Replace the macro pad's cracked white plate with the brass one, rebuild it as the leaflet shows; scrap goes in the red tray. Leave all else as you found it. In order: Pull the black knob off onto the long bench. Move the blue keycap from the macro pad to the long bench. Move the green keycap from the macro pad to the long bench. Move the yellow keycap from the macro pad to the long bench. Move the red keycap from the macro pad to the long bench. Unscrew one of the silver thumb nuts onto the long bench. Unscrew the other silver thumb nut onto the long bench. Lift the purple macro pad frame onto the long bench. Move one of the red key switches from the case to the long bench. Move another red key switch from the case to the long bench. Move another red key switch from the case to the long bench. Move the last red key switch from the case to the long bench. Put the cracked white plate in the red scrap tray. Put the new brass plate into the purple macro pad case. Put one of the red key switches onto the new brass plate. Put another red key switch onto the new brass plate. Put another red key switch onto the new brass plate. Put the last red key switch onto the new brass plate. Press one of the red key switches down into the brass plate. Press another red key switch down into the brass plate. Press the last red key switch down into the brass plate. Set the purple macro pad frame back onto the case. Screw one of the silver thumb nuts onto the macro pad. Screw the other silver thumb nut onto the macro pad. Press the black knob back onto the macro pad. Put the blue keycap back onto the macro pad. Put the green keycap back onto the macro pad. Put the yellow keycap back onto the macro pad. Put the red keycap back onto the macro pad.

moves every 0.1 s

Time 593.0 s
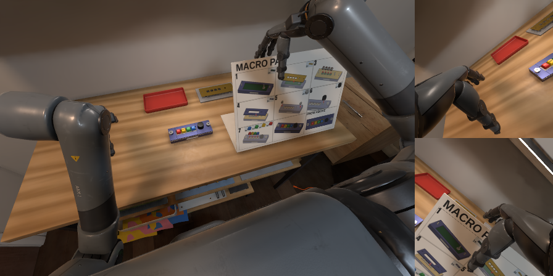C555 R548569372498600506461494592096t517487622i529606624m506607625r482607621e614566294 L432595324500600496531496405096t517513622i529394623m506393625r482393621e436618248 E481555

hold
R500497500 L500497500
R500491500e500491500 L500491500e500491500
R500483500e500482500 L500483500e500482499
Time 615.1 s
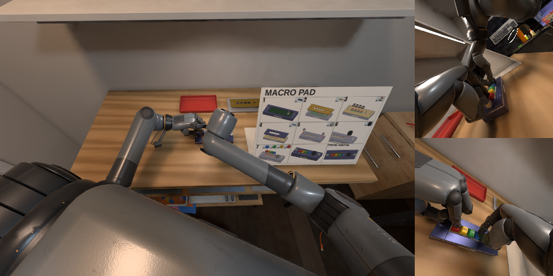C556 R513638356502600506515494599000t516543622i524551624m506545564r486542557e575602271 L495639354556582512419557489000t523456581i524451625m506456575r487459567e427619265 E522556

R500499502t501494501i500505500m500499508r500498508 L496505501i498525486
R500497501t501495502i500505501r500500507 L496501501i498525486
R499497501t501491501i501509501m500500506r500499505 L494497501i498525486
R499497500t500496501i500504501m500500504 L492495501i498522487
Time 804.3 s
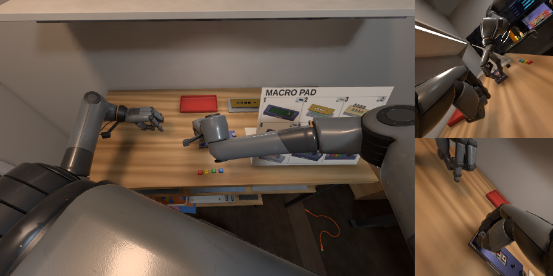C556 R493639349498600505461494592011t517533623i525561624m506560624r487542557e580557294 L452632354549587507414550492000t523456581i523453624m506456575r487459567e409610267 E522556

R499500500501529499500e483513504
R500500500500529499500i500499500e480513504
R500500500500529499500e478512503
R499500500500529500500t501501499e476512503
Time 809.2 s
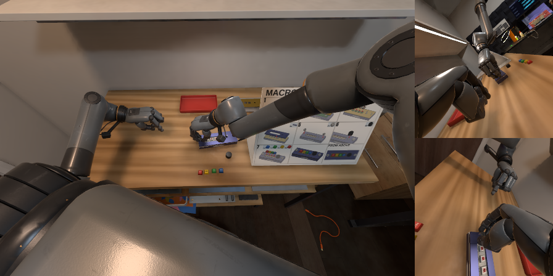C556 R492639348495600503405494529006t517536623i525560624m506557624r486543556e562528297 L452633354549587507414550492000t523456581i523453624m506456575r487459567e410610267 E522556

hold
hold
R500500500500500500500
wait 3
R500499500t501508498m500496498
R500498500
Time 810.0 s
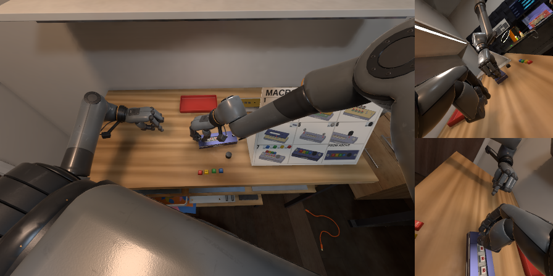C556 R492639349494600503404494528006t517536623i525560624m506557624r486543556e561527297 L452632354549587507414550492000t523456581i523453624m506456575r487459567e409610267 E522556

R500498499
R500497499
hold
hold
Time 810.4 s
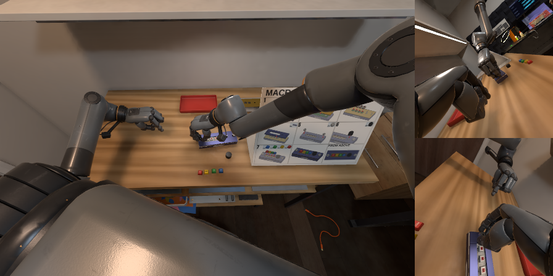C556 R492638348494600503404494528007t517535623i525560624m506557624r486543556e561527296 L452633354549587507414550492000t523456581i523453624m506456575r487459567e409610267 E522556

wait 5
R500501500
R500503500t501507498i500496499
Rt500502500i500499500m500499500
R501501500t500499500i500501500m500501500
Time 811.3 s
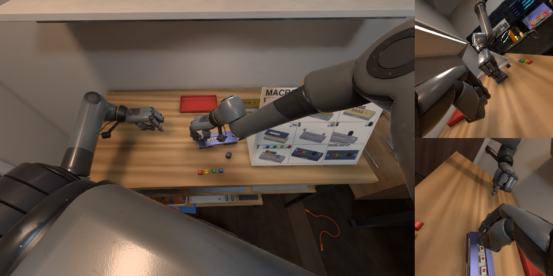C556 R492639349494600503404494528008t517534624i525561624m506558624r486543556e561528297 L452633354549587507414550492000t523456581i523453624m506456575r487459567e409610267 E522556

Rt500499500i500501500m500502500
Rt500498500i500502500m500502500
Rt500498500i500502500m500502500
Rm500502500
Rt500497500m500502500
R500501500500501500500m500501500
R500501499500507500500i500499500
R500501499500514500500t500497500i500498500
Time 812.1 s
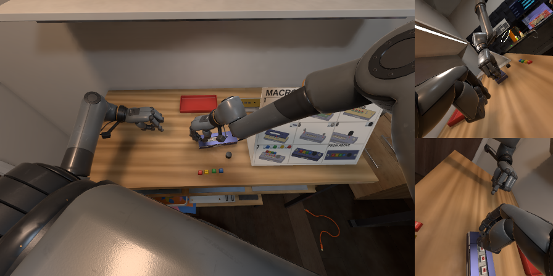C556 R492639349495600503405494529013t517533623i525563624m506561624r486543556e563528297 L452633354549587507414550492000t523456581i523453624m506456575r487459567e409610267 E522556

R499501498499522500500e543533497
R499501499500529500500e545546494
R500500500500533500500
R500500500501534501500
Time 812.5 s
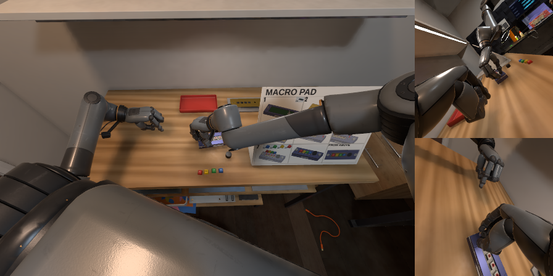C556 R492639348496600504421495560014t516531623i525561624m506561624r486543556e579543295 L452632354549587507414550492000t523456581i523453624m506456575r487459567e409610267 E522556

R499500500501533500500t500500501
R499500500501533500500t500501501m500499500e497523499
R499500500501533500500e489517502
R499500500500533500500t501502500e485516503
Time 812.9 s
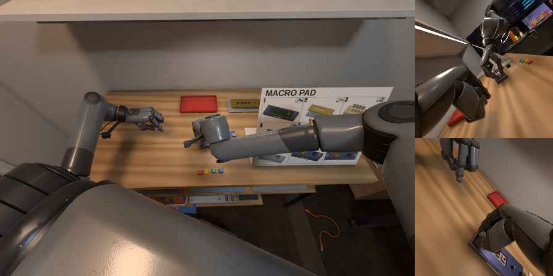C556 R493639349499600506464494593014t517531624i525562624m506561624r486543556e579555294 L452633354549587507414550492000t523456581i523453624m506456575r487459567e409610267 E522556

R499501500500533500500e481515504
R499501501500533500500e478514504
R499500500500533499500e475514504
R499500500500533499500e473514503
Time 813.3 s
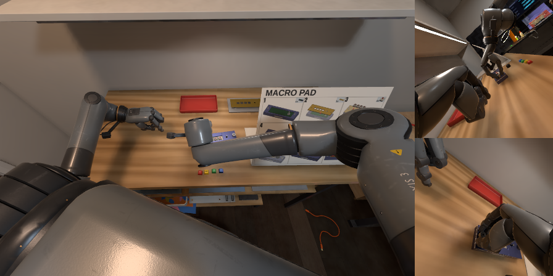C556 R494639349501600506506494600012t517532624i525561624m506560624r486543556e571561295 L452633354549587507414550492000t523456581i523453624m506456575r487459567e409610267 E522556

R499500500501533499500e472514502
R499500500501533499500e471514500
R499500500500533500500t500499500i500501500m500502500r500498504e470514499
R499500501500531500500e470506500
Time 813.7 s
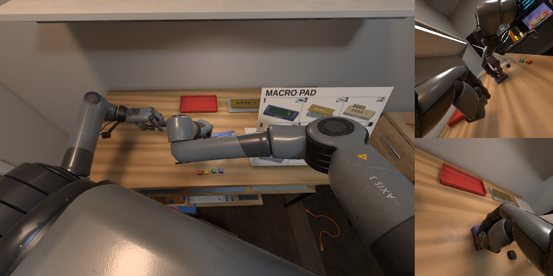C556 R494639348504600505558494581012t517532624i525561624m506561624r486543557e559567296 L452633354549587507414550492000t523456581i523453624m506456575r487459567e409610267 E522556

R499500500500526499500e474498501
R500499500500519499500e480497501
R500499500500510500500r500500502
Rr500500503
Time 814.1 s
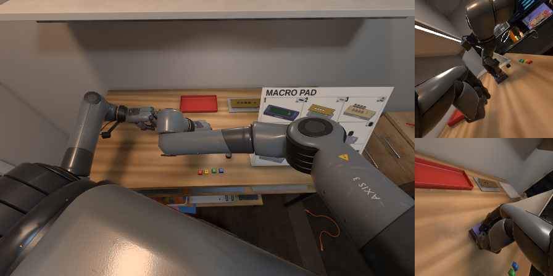C556 R494639347505600503579494561014t517531624i525562624m506562624r487541560e551567296 L452633354549587507414550492000t523456581i523453624m506456575r487459567e410610267 E522556

Rr500499504
Ri500501500r500499504
Rt500503500i500498500m500498500r500499504
Rt500505500i500496500m500496500
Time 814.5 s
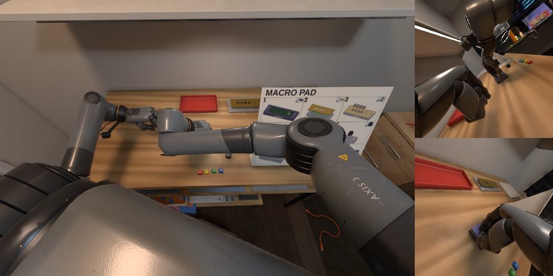C556 R494639348505600503579494561014t517532624i525562624m506562624r487540565e551567296 L452633354549587507414550492000t523456581i523453624m506456575r487459567e409610267 E522556

Rm500496500
Rt499505500i500501500m500498500
Rt500503499i500499500
Rt500507498i500497499m500498499r500501498
Rt501510496i500494498m500496498r500500497
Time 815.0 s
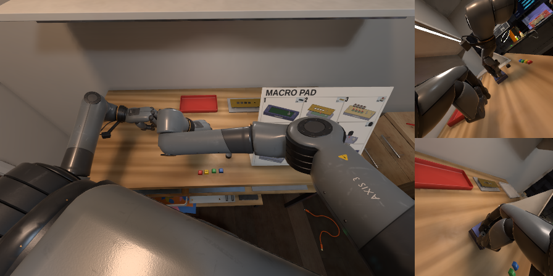C556 R494639348505600503579494561009t517535624i525561625m506560625r487540566e551567296 L452633354549587507414550492000t523456581i523453624m506456575r487459567e409610267 E522556

Rt501506498i500496499m500497499
Rt501507498i500495499m500496498r500500497
Rr500500497
R501500500500499500500t500508498
R500500500500494500500m500496499r500500497
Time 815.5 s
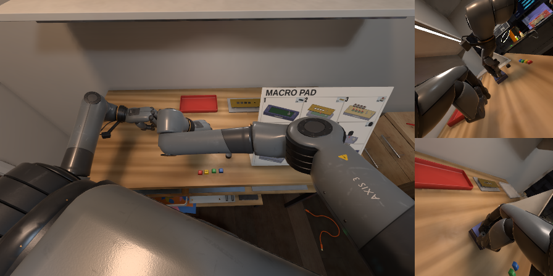C556 R494639348505600503579494562008t517535624i525560625m506559624r487540562e551567296 L452633354549587507414550492000t523456581i523453624m506456575r487459567e409610267 E522556

R500500499500489500500
R501500499500482500500r500500497
R501500499500476500500r500501498
R501500499500473500500t501509497r500501498e522487502
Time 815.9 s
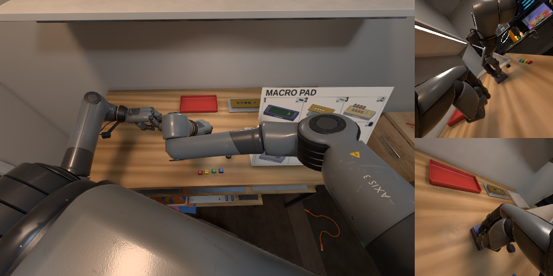C556 R494639348505600504564493576008t517535624i525560625m506559625r487540559e558565296 L452633354549587507414550492000t523456581i523453624m506456575r487459567e409610267 E522556

R500500499500473500500t501510497i500495498m500495498e522486502
R501500499500473500500t501511497r500501499e522487501
R501500499499473500500r500501499e522489499
R501500499499473500500i500494498e522488498
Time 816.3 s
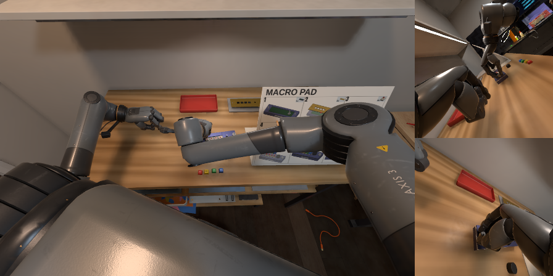C556 R494639348503600506524494597007t517536624i525560624m506559625r487542557e567559297 L452632354549587507414550492000t523456581i523453624m506456575r487459567e409610267 E522556

R501500499500473501500e521489497
R501500500500473501500e520489497
R502500500500473501500
R502500500500473500500
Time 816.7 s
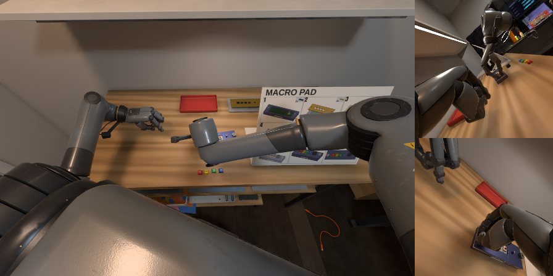C556 R493639348500600507485494599007t517536624i525560624m506559625r486542557e575554296 L452632354549587507414550492000t523456581i523453624m506456575r487459567e409610267 E522556

R501500500500474500500
R501500501500474501500e511487497
R501500501499473501500e508485498
R501500501500473500500e504483499
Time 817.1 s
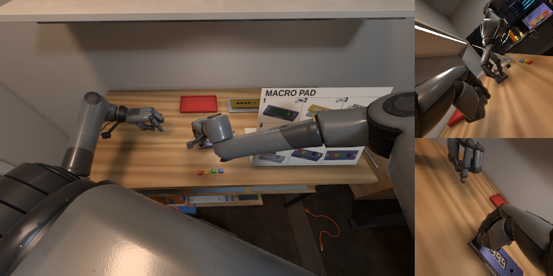C556 R493639348497600506448494585007t517536624i525560624m506559624r487542557e580550295 L452633354549587507414550492000t523456581i523453624m506456575r487459567e409610267 E522556

R501500500500473500500e500482501
R501500500499473500500e494478502
R501500500499473500500e484472504
R500500500500474501500e472465505
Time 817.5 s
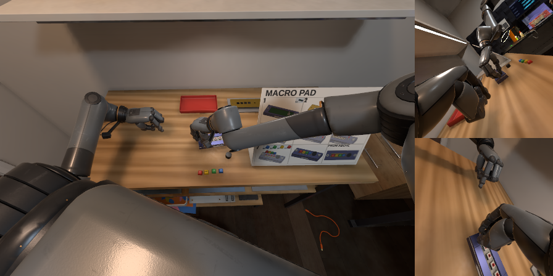C556 R492639348496600504418494557006t517536624i525560624m506559624r486542557e577540295 L452633354549587507414550492000t523456581i523453624m506456575r487459567e409610267 E522556

R500500501500475501500e461464505
R500498501500479500500e462471503
R500497501500485500500e471482501
R501497500500492500500
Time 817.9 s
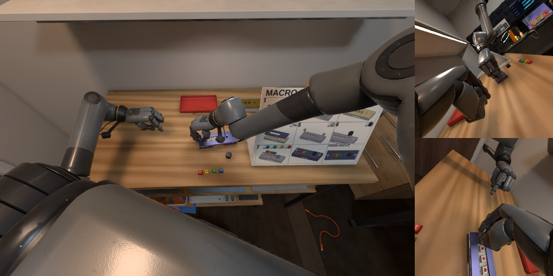C556 R492639348494600503405494530007t517536624i525560624m506559624r486542557e563528297 L452633354549587507414550492000t523456581i523453624m506456575r487459567e410610267 E522556

hold
hold
R500498500
hold
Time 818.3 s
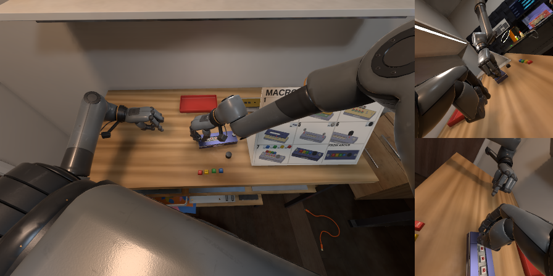C556 R492638348494600503404493527007t517536624i525560624m506559624r486542557e562527296 L452632354549587507414550492000t523456581i523453624m506456575r487459567e409610267 E522556

hold
hold
R500501499
R500502499t500507498i500496499m500497499
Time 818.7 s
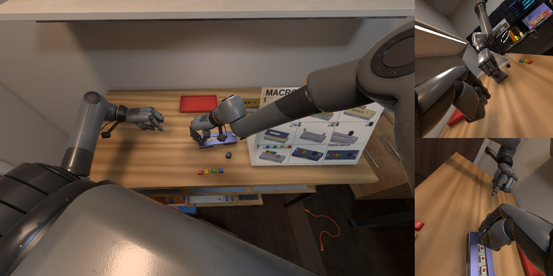C556 R492639348494600502404494528007t517536624i525560624m506559624r487542557e562527297 L452632354549587507414550492000t523456581i523453624m506456575r487459567e409610267 E522556

Rt500502499i500499499m500499499
Rt500499500i500501500m500501500
Rt500499500i500501500m500501500
Rt500498500i500502500m500502500
Rt500498500i500502500m500503500
Rt500497500i500503500m500503500
hold
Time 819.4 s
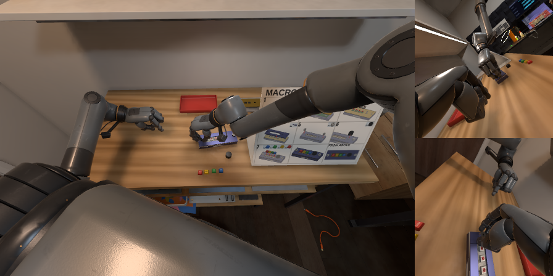C556 R492639348494600503404494528013t517533624i525563625m506562625r486542557e562528297 L452632354549587507414550492000t523456581i523453624m506456575r487459567e409610267 E522556

R500501500500501500500t500498500i500499500r500499503
R500501500500506500500i500499500r500498506
R500501499500512500500r500498507
R500501499500520500500r500499506
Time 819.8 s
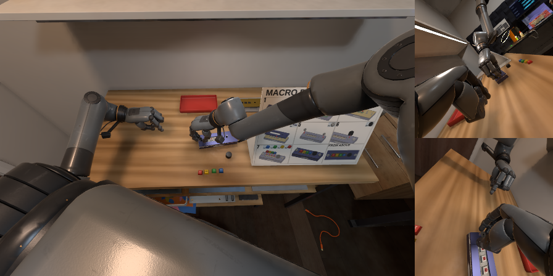C556 R492639348494600503407494536016t517531624i525563625m506563625r487540562e567530296 L452632354549587507414550492000t523456581i523453624m506456575r487459567e410610267 E522556

R500501499500526500500
R501500500500529500500e536543493
R500500500500530500500
R499500500501530500500t500499500
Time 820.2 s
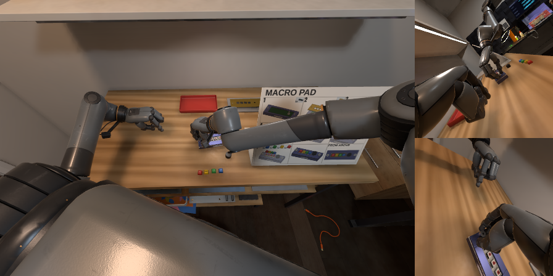C556 R493639348496600504429494570016t517531624i525563625m506563625r487540565e580546294 L452632354549587507414550492000t523456581i523453624m506456575r487459567e409610267 E522556

R498500500501530500500
R498500500500530500500e493518501
R499500500500529500500r500500501e488512503
R499500500500529499500e485512504
